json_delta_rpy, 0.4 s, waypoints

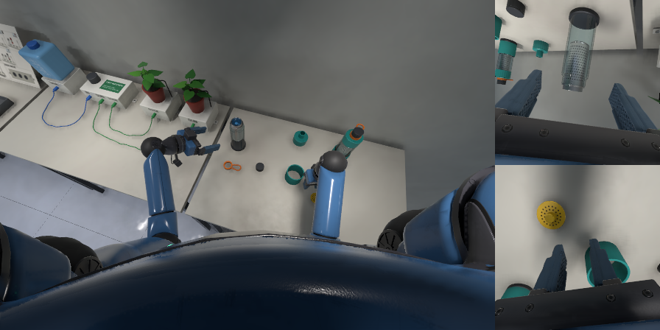R 362 -283 87, 5 1 -100, -1 100 1, 34. L 558 115 176, 46 -73 -50, 85 53 0, 94. Base. Camera 93 -5 850, 44 -3 -90, -7 -100 0

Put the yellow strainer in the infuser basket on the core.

{"right": {"position": {"x": -34.9, "y": -37.4, "z": -48.5}, "rotation": {"roll": -0.4, "pitch": 2.8, "yaw": -3.4}}, "left": {"position": {"x": 0.1, "y": -0.1, "z": 0.0}}}
